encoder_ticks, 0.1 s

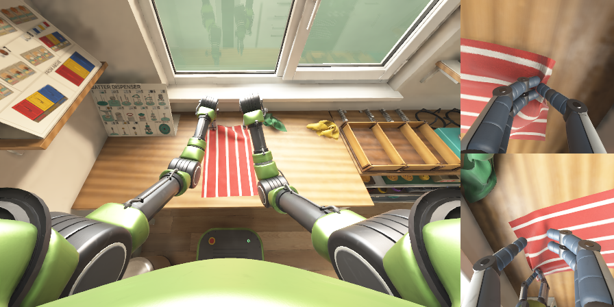R joints -16 28 96 -18 -79 -160, 678 -93 934, 13 -2 -99, -98 14 -14, 32, tips 0 -25 146, 12 24 147, -12 24 147. L joints -12 39 63 -12 -65 -161, 740 104 832, -3 0 -100, 99 10 -3, 0, tips 0 7 145, 12 -4 147, -12 -3 146. Torso joints 557. Base. Head 0 58. Camera 104 0 1549, 53 0 -85, 0 -100 0
1865,2369,3139,1840,1145,233,32,0,-25,146,12,24,147,-12,24,147,1914,2487,2761,1913,1313,215,0,0,7,145,12,-4,147,-12,-3,146,557,0,0,2048,2047,2708

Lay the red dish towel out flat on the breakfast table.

1865,2369,3139,1840,1145,233,32,0,-25,146,12,24,147,-12,24,147,1915,2500,2704,1909,1358,225,0,0,-21,126,12,21,132,-12,21,132,557,0,0,2048,2047,2708
